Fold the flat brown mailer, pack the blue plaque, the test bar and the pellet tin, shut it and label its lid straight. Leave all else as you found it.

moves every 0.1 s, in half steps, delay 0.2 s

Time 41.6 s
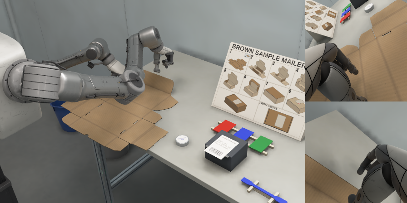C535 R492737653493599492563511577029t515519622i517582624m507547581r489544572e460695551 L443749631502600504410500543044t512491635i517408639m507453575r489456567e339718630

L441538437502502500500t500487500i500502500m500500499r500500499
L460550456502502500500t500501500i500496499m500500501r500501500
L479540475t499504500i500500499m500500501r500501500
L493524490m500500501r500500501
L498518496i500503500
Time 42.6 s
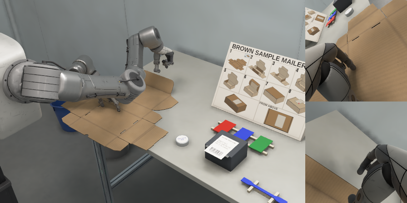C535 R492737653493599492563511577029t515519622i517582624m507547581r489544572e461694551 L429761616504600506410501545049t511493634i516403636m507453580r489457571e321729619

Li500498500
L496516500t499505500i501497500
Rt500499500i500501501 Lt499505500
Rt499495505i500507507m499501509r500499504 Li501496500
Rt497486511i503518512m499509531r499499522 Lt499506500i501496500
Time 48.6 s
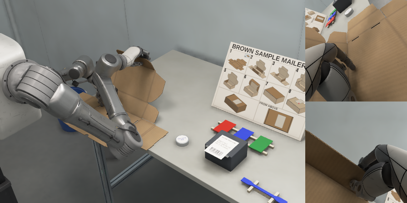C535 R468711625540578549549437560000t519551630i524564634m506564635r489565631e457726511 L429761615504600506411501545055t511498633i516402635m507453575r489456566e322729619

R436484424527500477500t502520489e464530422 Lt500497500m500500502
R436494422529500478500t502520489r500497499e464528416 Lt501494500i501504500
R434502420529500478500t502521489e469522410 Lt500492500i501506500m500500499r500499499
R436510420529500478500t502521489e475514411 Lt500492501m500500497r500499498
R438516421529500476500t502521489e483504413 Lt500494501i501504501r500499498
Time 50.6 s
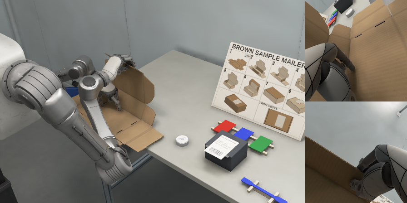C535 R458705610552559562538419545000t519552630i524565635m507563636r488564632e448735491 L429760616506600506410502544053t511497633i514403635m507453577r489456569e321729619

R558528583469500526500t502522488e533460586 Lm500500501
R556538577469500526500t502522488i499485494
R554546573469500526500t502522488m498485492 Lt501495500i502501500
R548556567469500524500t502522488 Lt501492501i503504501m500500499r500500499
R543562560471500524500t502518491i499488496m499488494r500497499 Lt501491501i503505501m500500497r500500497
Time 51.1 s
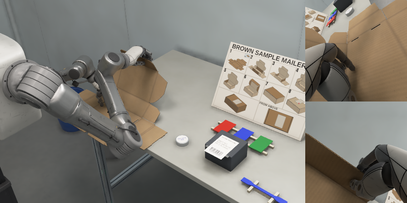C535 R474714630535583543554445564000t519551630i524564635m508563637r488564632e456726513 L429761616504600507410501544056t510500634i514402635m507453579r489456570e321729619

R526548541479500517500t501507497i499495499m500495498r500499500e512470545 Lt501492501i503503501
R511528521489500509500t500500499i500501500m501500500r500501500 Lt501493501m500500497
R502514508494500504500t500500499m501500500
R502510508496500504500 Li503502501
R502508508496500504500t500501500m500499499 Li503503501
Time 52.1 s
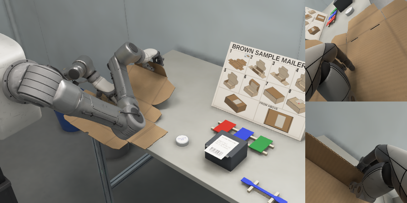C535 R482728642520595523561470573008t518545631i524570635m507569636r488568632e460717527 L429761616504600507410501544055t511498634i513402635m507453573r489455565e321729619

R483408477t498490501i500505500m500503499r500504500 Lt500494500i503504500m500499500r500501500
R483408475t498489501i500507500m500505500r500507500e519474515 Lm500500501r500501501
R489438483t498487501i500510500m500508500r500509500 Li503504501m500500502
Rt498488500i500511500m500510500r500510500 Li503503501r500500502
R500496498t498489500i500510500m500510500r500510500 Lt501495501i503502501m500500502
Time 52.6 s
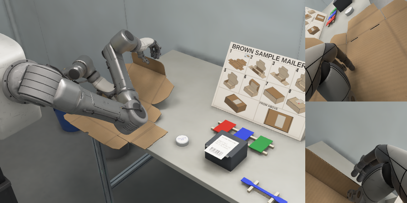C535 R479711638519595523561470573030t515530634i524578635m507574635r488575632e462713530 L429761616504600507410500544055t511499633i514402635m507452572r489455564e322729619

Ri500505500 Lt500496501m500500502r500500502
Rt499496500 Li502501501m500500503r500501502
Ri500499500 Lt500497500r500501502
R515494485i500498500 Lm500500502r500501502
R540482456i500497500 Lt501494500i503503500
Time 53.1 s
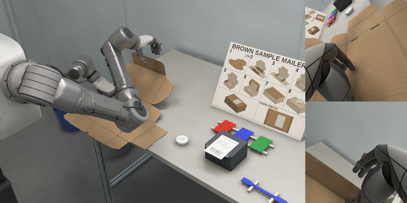C535 R479710637519595523561470573054t513517634i524589635m507585635r488586632e463712531 L429761616504600507410501544055t511498634i514402635m507453576r489456567e322729619

R562480431500498504500 Lm500500499
R568494420502496508500 Lt500495501i503503501r500499499
R560508423505492514500e532510418 Lt500496501i502502501
R542518434507486522500 Lm500500501
R527520447508484530500 Lt500497500i502501500r500500501
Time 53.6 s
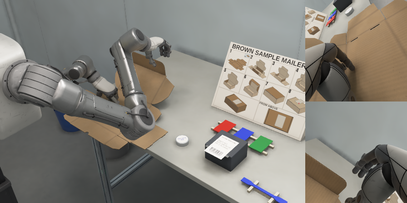C535 R491707624515596524561472574053t513516634i524586635m507586635r488586632e469713521 L429761616504600507410501544055t511499634i514402635m507453576r489456568e322729619

R516522457508482532500 Lm500500502
R512524465508482532500
R508524468508482532500 Li503500501r500501501
R508522468510484533500
R508522468510484533500 Lm500500501r500500501
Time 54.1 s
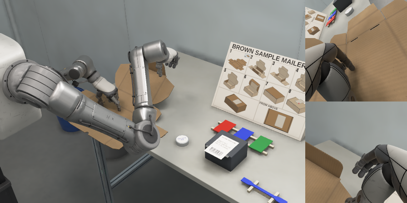C535 R495713612486594531555481582053t513516634i524586635m507586635r488586632e473716503 L429761616504600507410501544055t511499633i513402635m507453577r489456568e322729619

R508524468508482532500
R508524470508482532500 Lr500500501
R508524472508482532500
R505524474510482533500
R505528474510482533500
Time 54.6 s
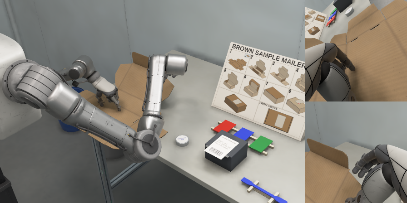C535 R496719604452581533545490589053t513516634i524586635m507586635r488586632e474717491 L429761616504600507410501544055t511499633i514402635m507453578r489456570e321729619

R506534470508482532500
R504542468508482532500 Lm500500501
R506552470508484530500
R505568476507486526500
R507588484505492516500
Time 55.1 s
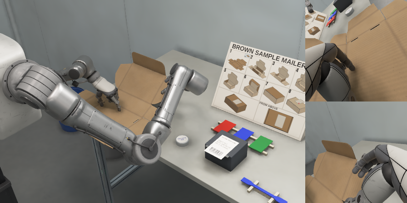C535 R496727597428563530533493594053t513516634i524586635m507586635r488586632e473717489 L429761616504600507410501544055t511499633i514403635m507453579r489457570e321729619

R504582492502496506500
R500548496
hold
hold
R500498500
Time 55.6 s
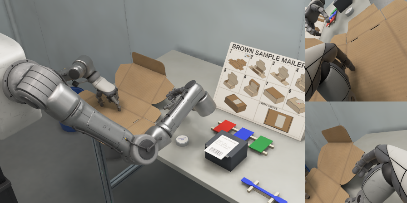C535 R497743594421554528529493596053t513516634i524586635m507586635r488586632e471719492 L429761616504600506410501544055t511499633i514403635m507453579r489457570e321729619

R500498500500500500500t500499500i500501500
Rt499494501i499507501m499489495r500495498
Rt498485501i496517501m499475481r499478488
Rt496479499i494519500m499467462r500459465
Rt497481498i494515498m501475459r501466448
Ri498510498m500490471r502483460
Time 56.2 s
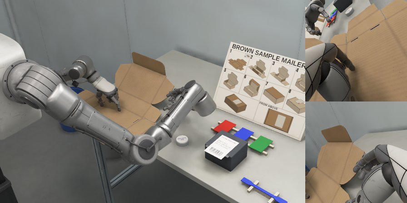C535 R497743594421554528529493596058t512509635i523595637m506572627r488577628e471719492 L429761616504600506410501544055t511499633i514403635m507453579r489457570e321729619

Ri498506498m501497487
Rm501499493r501500493
Rr500501495
Ri499500500m500500497
hold
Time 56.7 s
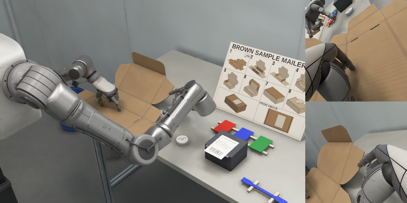C535 R497743594421554528529493596073t509490633i517612634m507547583r490542575e471719492 L429761616504600506410501544055t511499633i514403635m507453579r489457570e321729619

hold
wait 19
R496514502t501505501i500492502
R492530504t501509501i500490502
R492538504t502511501i500489501
R492538504500502500500t502510500i500490500
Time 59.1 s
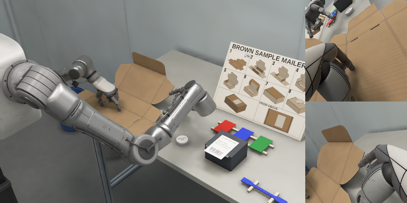C535 R497744594421554528529493596071t509491633i516610635m507547580r489543571e471719492 L429761616504600506410501544055t511499633i514403635m507453579r489457570e321729619

R492538504t502510498i500491497
R490538503t502509495i500490493
R490536503t502509492i500491491
R490536503t502509490i500491491
R490536503t502510493i500491495
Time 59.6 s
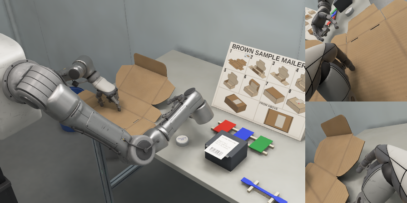C535 R495755595421554529530493595041t512511631i516589631m507547580r489543571e467722495 L429761616504600506410501544055t511499633i514403635m507453579r489457570e321729619

R490534505t502510497i501490498
R483522513t501508499i501490499
R473510521i501494500 L496508496
R465510526t501503500i501496500 L498474498500500502500
R465510524t500504500i500498500 L500438504500494500500
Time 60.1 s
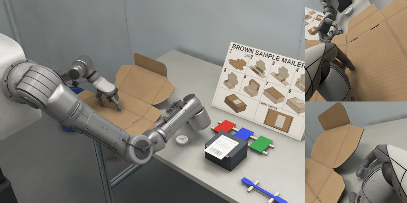C535 R493762597421555529530492595020t515524623i517575624m507547580r489543571e466723497 L429761616504600507410501544055t511499633i514402635m507453579r489457570e321729619

R475510515498500504500t501504500 L509430513502484492500t500500501i500499500m500500501r500500501
R484510505t500501499i500497499 L515450519503474486500t500501500i500499500
Rt500504499i501494498m500500498r500501499 L519472521505470484500r500500501
Rt500502500i500499500m500500501r500501501 L519482523505470482500
Ri499502501m500500501 L519490523505470482500
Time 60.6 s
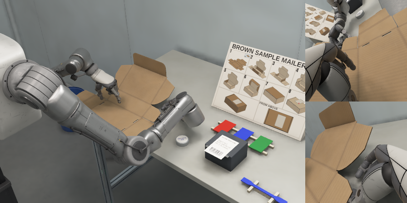C535 R488762602423556530530492595013t516529622i518570623m507547580r489543570e463725498 L432749618509599509406506532053t511497634i516402636m507453580r489457571e323730618

Ri499503501 L521492523505468482500
Ri500501500r501501502 L521494525505468482500
L521494525505468482500e513528441
Rr501501502 L519494523507468482500
L521494523507468482500
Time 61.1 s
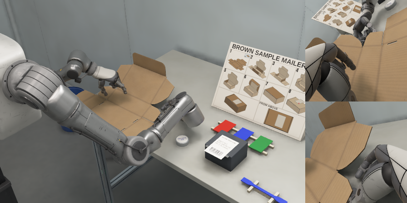C535 R488762602423556530530491595012t516531622i518571624m507547580r489543570e463725498 L437746624520597515402519508054t511497634i516401636m507453580r489457571e323735609

Rr500501502 L523496523507468482500e517516453
Rr500501502 L523496523505468482500t500499500e514510467
L523498523507468482500e513508473
L523502523507468482500e515506477
L527522527505474484500e512502493
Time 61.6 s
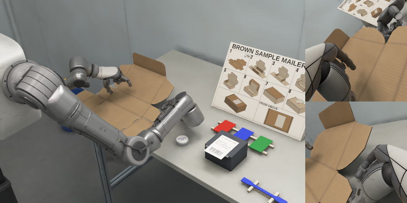C535 R488762602423556530530491595012t516531622i518571624m507547580r489543571e463725498 L443745631528592525407533482053t511497634i516401636m507453580r489457571e327740597

L530538532503480490500e513494513
L526540531494488502500e518484541
L517528523485496513500e525478551
L511522517479500519500e531476548
L509520513477500521500e536476540
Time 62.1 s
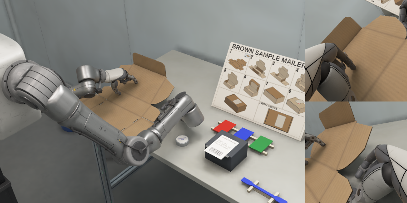C535 R487762601423556530530491595011t516531622i518571624m507547580r489543571e463725498 L450750638530590533416541464053t511496634i516401636m507453580r489457571e331739598

L509520511477500521500
L509520511477500523500
Rr500502502 L507522510477500523500
L508520508477500521500
L504518504483500515500e527480525
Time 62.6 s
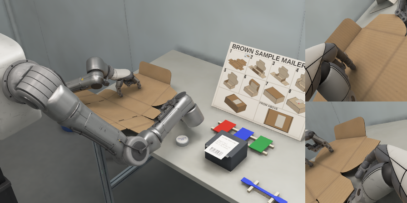C535 R487762602423556530531491595011t516531622i518571624m507547580r489543571e463725498 L452757640513598514411518458053t511496634i516401636m507453580r489457571e340733608

L502514502490500507500e513484523
L498516504494500506500e505490514
R492506500498500506500r501501502 L498516504494500504500t500501500i500501500e506494506
R486496499494508498500r501501502
R478482499491516487500 L496514502
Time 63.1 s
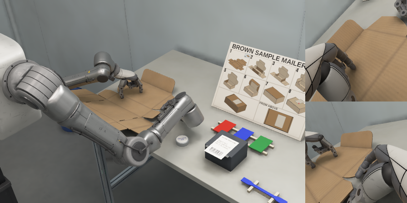C535 R487762601423556530531491595012t516531622i518571624m507547580r489544572e462726497 L453761641500600501410501457053t511496634i516401636m507453580r489457571e346728614

R476474501489522481500t500499500 L496514502500500502500
R480472503489526477500r500499499
R482478505489528477500r499499498 Lt500499501
R484480505487528477500
R484482507485528477500 Lt500498501
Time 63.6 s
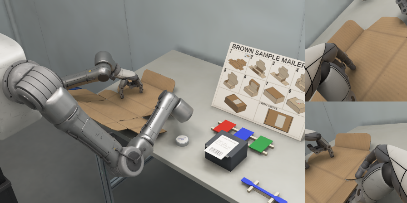C535 R484759602436568536543494590012t516531622i518571624m507547580r490545573e457730488 L453761641501600500410501457054t511498634i516402635m507453580r489457571e346728614

R483484509485528477500 Lt500498500
R481484511483526477500 Lt500498500i500503500
R481486513481524475500 Lt500494500i500508500m500500497r500500497
R479486519479516473500t500501500 Lt500492501i500509501
R475488523475508473500 L494514500t500493500i500507501m500500496r500500497
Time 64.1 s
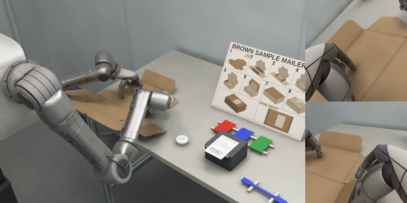C535 R482755603460583539563494578012t516530622i518571624m507547580r489544571e446736488 L453761641500600500410500457054t511497634i516402635m507453580r489457571e346728614

R466492530475504473500 Lt500495500i500505501m500500497r500500497
R458496540477502475500 Lt500494500m500500497r500500497
R454508544483502481500e502492544 Lt500495500m500500497r500499497
R456522542489502487500e506492530 Lt500496500i501505500
R462540532e503496516 Lt500497500i501504500
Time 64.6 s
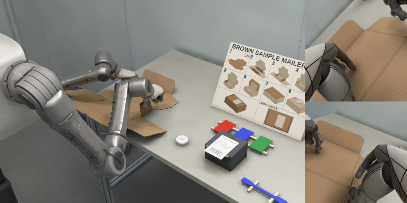C535 R476754609484596524567493574012t516531622i518571624m507547580r489544571e441737499 L453761641501600500410500457053t511497634i516402636m507453575r489456566e346728614

R469546524498500498500e496500508 Li500503500m500500501r500500501
R481534511 Lm500500502r500500502
Lt500498501i500502501m500500503r500500503
Rt500499501
R502498500 Lt500499500i500502500m500500502r500501502
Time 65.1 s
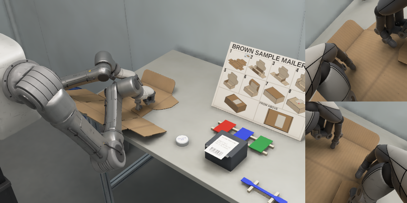C535 R468762616490598519568493573011t517532622i518571624m507547580r489544571e441736504 L453761641500600500410500457054t511497634i516402635m507453574r489456565e346728614

R510480493 Lt500497500i500503500
R519458483t500498501 Lt500493500i500508500m500500499r500500499
R527446475502500502500 Lt500494501i500506501m500500497r500499497
R532448472504500504500 Lt500495501i500505501
R531448474506498506500 Lt500496500i500504500
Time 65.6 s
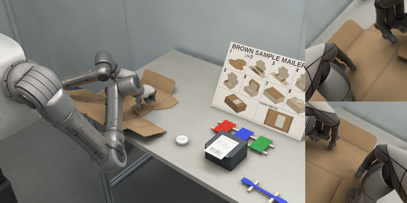C535 R470758615489598519568493573011t516531622i518571624m507547580r489544571e443736503 L453761641500600500410500457053t511497634i516402635m507453576r489456568e346728614

R525446479508498508500 Lt500497500i500503500r500500501
R517440485 Lt500494500i500506501r500500501
R509440490502500504500 Lt500495500i500505501r500500499
R502460496 Lt500496500i500504500r500500499
R500484500 Lt500497500i500503500m500500501r500500501
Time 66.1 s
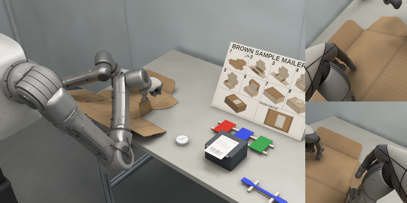C535 R476744609484596524567493574012t516530623i518571624m507547580r489544571e449733499 L453761641500600500410500457053t511497634i516402635m507453574r489456566e346728614

Lt500498500i500502500m500500502
Lr500500502
Lm500500502r500501502
Li500501501m500500502
Lt500499501r500500502
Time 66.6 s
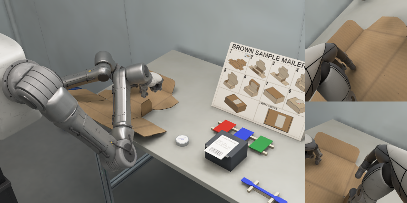C535 R477739608483596524567493574012t516530623i518571624m507547580r489544571e451732500 L453761641500600500410500457053t511497633i516402635m507453576r489456567e346728614

R498500502 Lm500500502
Lt500499500i500501500r500500501
Lt500496500i500503500
Lt500492500i500508500m500500498r500500498
Lt500492500i500507500m500500497r500500497
R494490500500494498500t500498500i500502500 L496490500t500495500i500505500m500500497r500500497
R484474499500484496500e526486495 L494448500t500496501i500504501m500500497r500499498
R476468497498474492500t499497500i499503500e534480492 L496404500t499503500i500498500m500500505r500500505
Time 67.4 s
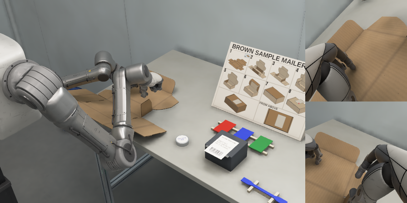C535 R477739608483596524567493574012t516530623i518571624m507547580r489544571e451732500 L453761641500600500410500457052t511496634i516402635m507453576r489456567e346728614

R470478490497466490500t499497500i499503500e535480488 L492384500498500500500t499504500i500496500r500501505
R470490490497464490500 L482394507490500495500
R470496492497462490500t499496500i499504500 L471412520479502489500m500500501
R470498492499462490500t500498500i500502500 L458440532469504484500
R468500492498462492500t499495500i499505500 L452464537465504482500
